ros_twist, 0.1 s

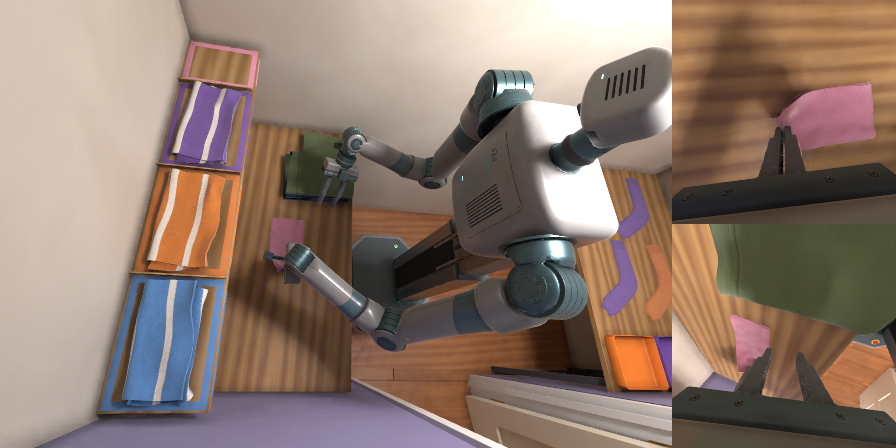R 428 -159 107, 23 56 -80, -96 1 -27, 44. L 561 88 49, 10 -10 -99, 0 -99 10, 4. Base. Camera 584 338 1202, -16 -35 -92, -98 -1 17

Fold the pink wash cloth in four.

right_twist: {linear: {x: 0.000, y: 0.000, z: 0.000}, angular: {x: 0.00, y: 0.00, z: 0.00}}
right_gripper: {position: 0.044}
left_twist: {linear: {x: 0.000, y: -0.021, z: 0.013}, angular: {x: 0.00, y: 0.00, z: 0.00}}
left_gripper: {position: 0.006}
cmd_vel: {linear: {x: 0.000, y: 0.000}, angular: {z: 0.00}}
